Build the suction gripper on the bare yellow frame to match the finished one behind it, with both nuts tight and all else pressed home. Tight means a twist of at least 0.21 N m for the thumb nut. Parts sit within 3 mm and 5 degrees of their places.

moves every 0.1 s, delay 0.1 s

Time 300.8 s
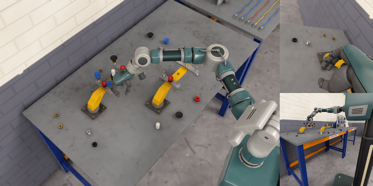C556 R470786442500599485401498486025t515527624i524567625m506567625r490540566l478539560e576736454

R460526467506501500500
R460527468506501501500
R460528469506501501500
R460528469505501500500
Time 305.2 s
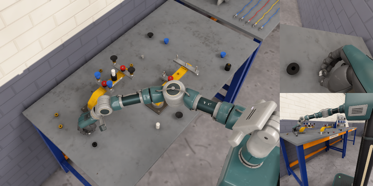C556 R431822414500600500401500487013t515532624i524559626m506561625r490540566l478539560e535753421

Rt500504500i500494500m500496500
Rt500499500i500500499m500496501
Rt500503499i500498499m499500500
Rt501508498i499497499m500499499r500500499l501500499
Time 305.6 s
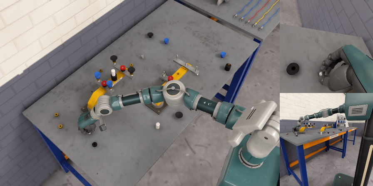C556 R431822414500600500401500487010t515533625i524557625m506558626r490540566l478539560e535753421

R501498499t501510497i499495499m500499498r500500497l501500497
R501491499m500497498
R504484500i499494498m500496498r500500497l501500497
R516479506500498500500r500500497e512483520
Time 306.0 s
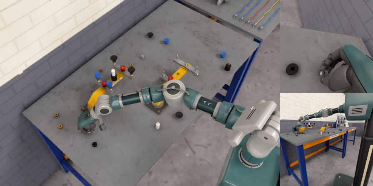C556 R431818414500600500401500486007t515536624i524557626m506559625r490540563l479539557e535751423

R530479513500495500500r500500497l500500498
R541479519500493500500t501509498r500500497l500500498
R547481521500491500500i498494498r500500497l500500498
R549482523499489500500t502511497i498493498m499495499l500501498
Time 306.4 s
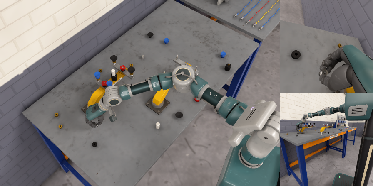C556 R446810422500600501403500477007t515535624i524557626m506558625r490540559l479539554e549744439

R550483523499488500500m499495498r500501498l500501498
R550483523500487499500
R550483523500487499500m500496498l500501499
R550483523500486499500r499501499
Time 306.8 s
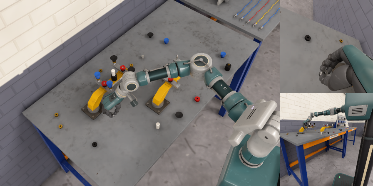C556 R467803432499600500408500460006t515535624i524556626m506557625r490541557l479540552e569743452

R551484523500485499500
R551483523500485499500
R550483523499485500500r500501499l500501499
R550483523499485500500
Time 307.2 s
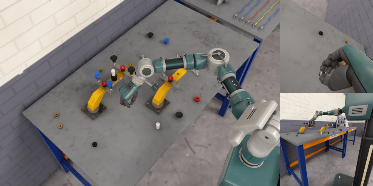C556 R489796442499600500419500442006t515535624i524556626m506557625r490542556l478541551e588744459

R550484523500485499500
R550484524500485499500
R550484524500485499500
R550483524500486499500
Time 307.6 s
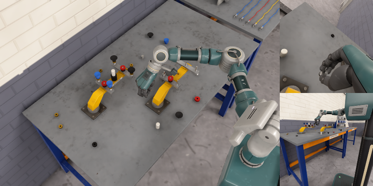C556 R507791451499600500431500428006t515535624i524556626m506557625r490542556l478542551e600744460

R550483523500487499500
R550483523500488499500
R549483523500489499500
R545484522500491500500
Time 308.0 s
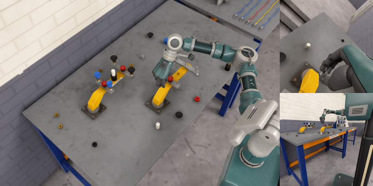C556 R531783463500600501446500416006t515535624i524556626m506557625r490542556l478542551e617743460

R539487519500493500500
R530490514500495499500
R521493509500496499500
R510496503
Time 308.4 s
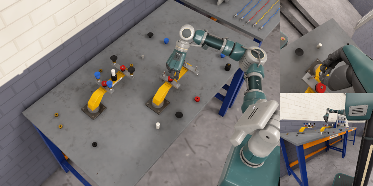C556 R544779469499600500453500411006t515535624i524556626m506557625r490542556l478542551e624743458

R503498500
hold
hold
hold
hold
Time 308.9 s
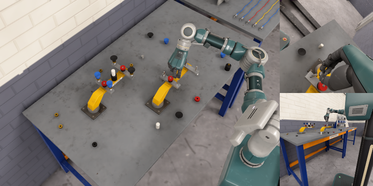C556 R544778469500600500454500411006t515535624i524556626m506557625r490542556l478542551e624743458

R501503498498500498500i498492497r500501500
R501507498497500497500
R500510498496500496500
R500510498496500496500
R500507498497500497500
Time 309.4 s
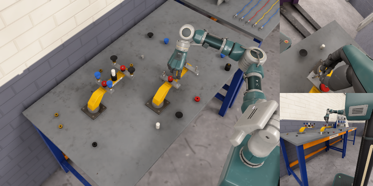C556 R545781469503600496454498411006t515535624i524556626m506557625r490543556l478542551e622743459

R501505498
R501502498499500499500
hold
hold
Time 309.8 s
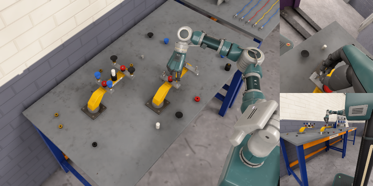C556 R545784469507599493454497411006t515535624i524556626m506557625r490543556l478542551e620744459

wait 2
R500500498
R500501498
R500502498
R500503498
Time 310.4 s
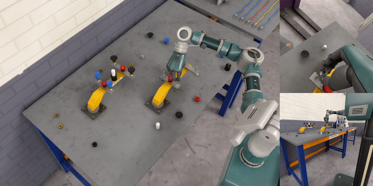C556 R545784469507599493454497411006t515535624i524556626m506557625r490543556l478542551e620744459

R500503498
R500503499
hold
hold
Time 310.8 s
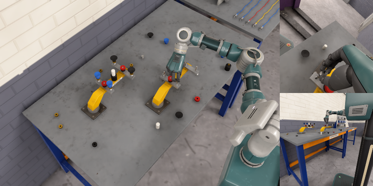C556 R544786469507599493454497411006t515535624i524556626m506557625r490543556l478542551e620744459

hold
R501499498
R501500498
R501504498
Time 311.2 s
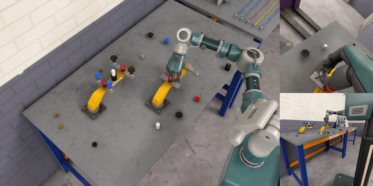C556 R545786469507599493454497411006t515535624i524556626m506557625r490543556l478542551e620744459

R500508498
R500511499
R500511499
R500511498
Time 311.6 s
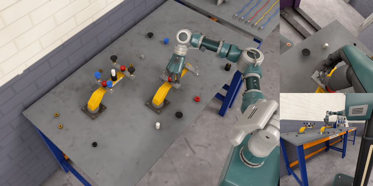C556 R545789469507599493454497411006t515535624i524556626m506557625r490543556l478542551e620745459

R500510498
R500508498m500498499
R500506498
hold
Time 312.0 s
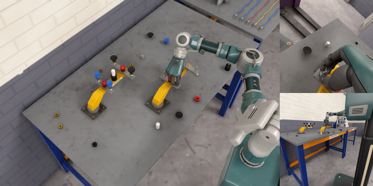C556 R545794469507599493454497411007t515535624i524556626m506557625r490543556l478542551e621746459

hold
Rt501508498i499494498
Rt500503499i500498499m500499500
Rt500499500i500501500m500501500
Rt500499500i500502500m500502500
Rt500499500i499502500m500502500
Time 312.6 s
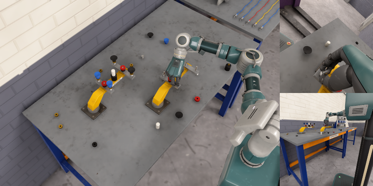C556 R544794469507599493454497411010t515533625i524558626m506558624r490543556l478542551e621746459

R501498499t500498500i499502500m500503500
R501491499t500495500i500507500m500506500r500499501l500499501
R500481498t500493500i500509500m500507501r500500503
R497469496501501501500t500496500i500507500r500499504l501498505
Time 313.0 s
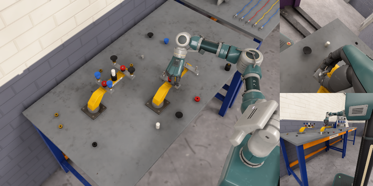C556 R544792469507600493454497411018t515530625i523562626m506563625r490542557l478541551e621746459

R492461492502502501500i500503500r500497504l501499504
R480461484503504502500r500498505l501499506
R469466476503505503500r500500504e485491502
R464472473504505503500r500501503l500499503
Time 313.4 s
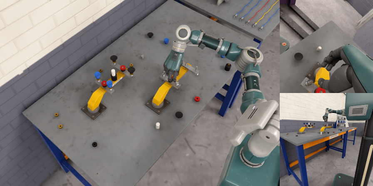C556 R536775463504600496449498414025t515527625i523567626m506567625r490540563l479539558e617742460

R466477475504505503500r500500502
R474483480503504503500l500500501
R483488486r500499501
R492494492r500500501
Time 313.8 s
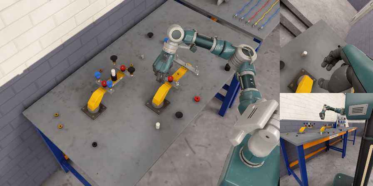C556 R525768456500600500445500417025t515527625i523567626m506567625r490540565l478539559e611741460

hold
hold
hold
hold
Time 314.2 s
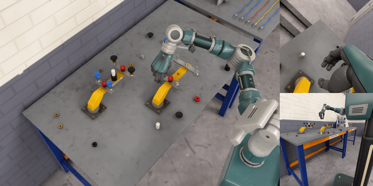C556 R524767455500600500445500417025t515527625i523567626m506567625r490540566l478539560e610740460

hold
R500500498
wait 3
Rt500499500i500502500m500500499
Rt500491501i499511502m500492494
Rt500477502i496525502m499481478
Rt500468499i494531498m500480463
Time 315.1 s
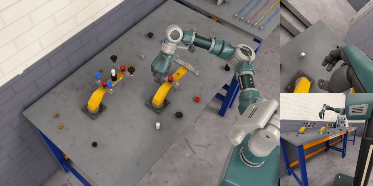C556 R523768455500600500445500417037t514516626i522581628m505556616r490540566l478539560e609740460

Rt501471497i495525496m501489462
Ri496514496m501496474
Ri497505498m500499489
Rm500499495
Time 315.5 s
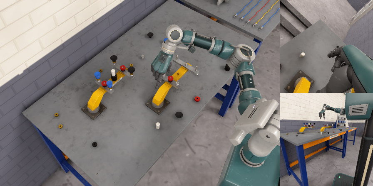C556 R523768455500600500445500417071t515489623i516605624m506544577r490540566l478539560e609740460

hold
hold
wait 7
R494503494500501500500t500508502i500490502
R487507489t500514502i500485502
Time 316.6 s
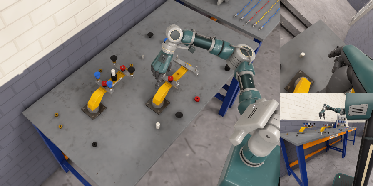C556 R523768455500600500445500417071t515488623i515605624m506543574r490540566l478539560e609740460

R478513483500502500500t500515500i500484496
R470518479500503500500t500511496i500488490
R464522474500505500500t500509490i501489483
R460524471500506500500t500511483i501490487
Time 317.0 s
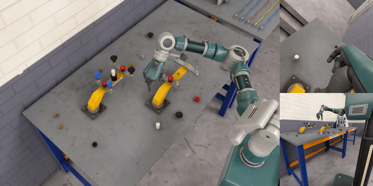C556 R510775446501600500441500419040t516508620i515581614m506543574r490540566l478539560e600743460

R458525470501506501500t500510486i501491493
R458525470501506501500t500510492i500497499e468500496
R458525470500507501500t500503498i500497500e469498494
R458524471500508501500t501504499i500498500
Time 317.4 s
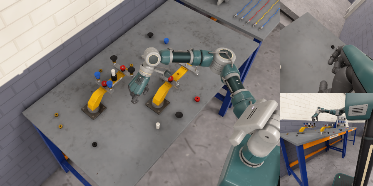C556 R492787434501600500434500425024t516519607i516574608m506543574r490540566l478539560e586744458

R458524470500508501500t500501499
R458525470500508501500
R458525470500508501500i500498500
R458525471501508501500t500502500i500496499m500500498r500500498l500500499
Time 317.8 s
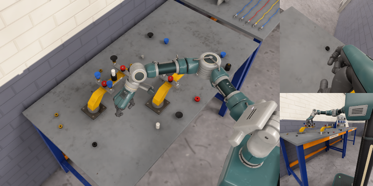C556 R474797423501600499426500433022t516520606i517572608m506543574r490540566l478539560e570748453

R458525471501507501500t500499501i500500499m501500500r499500500l501500500e461508478
R458525470500507501500t501501500i500502500m500500501r500500501e459509474
R458524470500507501500r500500501l500500501e461510471
R459525471500506501500e461512467
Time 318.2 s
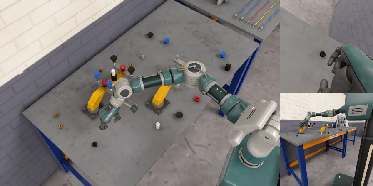C556 R456808410501600499419500441021t517522606i517572607m506543574r490540566l479539560e553751442

R462523474501505501500
R466520477501504501500
R475515482501503501500
R483509487500502501500
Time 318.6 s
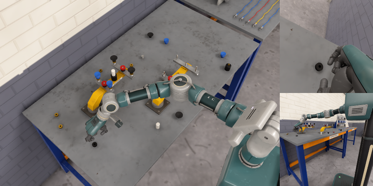C556 R441817401500600500416500445021t517522606i517572607m506544574r490540566l478539560e540756428

R492504493
hold
hold
hold
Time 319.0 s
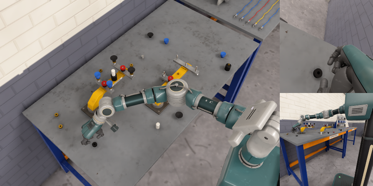C556 R439818400500600500416500446021t517522606i517572607m506544574r490540566l478539560e538757426

hold
R499505497
R498511496
R498516496
R500516497
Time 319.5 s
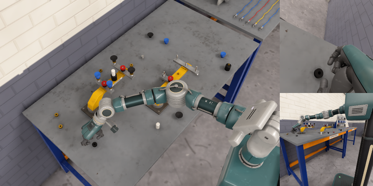C556 R438821399500600500416500446021t517522606i517572607m506544574r490540566l478539560e537760423

R501514499
R501511499
R501509498
R501506498
